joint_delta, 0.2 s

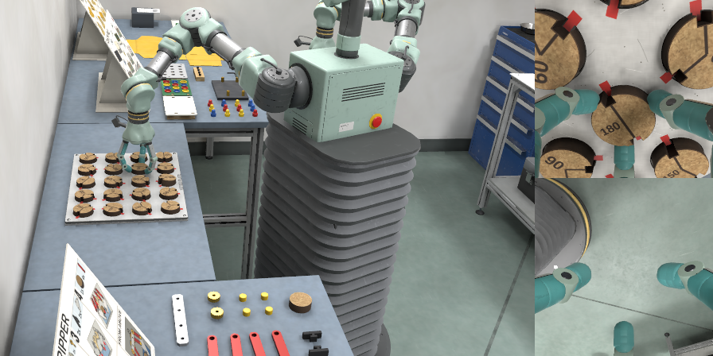R joints 116 49 -108 116 -106 102 -73, 431 -238 179, 0 0 -100, 27 -96 0, 59, tips 0 -38 147, 33 19 147, -33 19 146. L joints 105 4 117 117 -72 -69 46, 316 491 27, 0 0 -100, 81 -58 0, 44, tips 0 29 146, 26 -15 146, -27 -15 147. Torso joints 326. Base. Camera -1297 1137 932, 73 -50 -47, -53 -84 8

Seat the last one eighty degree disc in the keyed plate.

R500499500499500500500501t500500500i499499500m501500500 L500500500500500500500485t500494498i492506497m509506497 B500500500
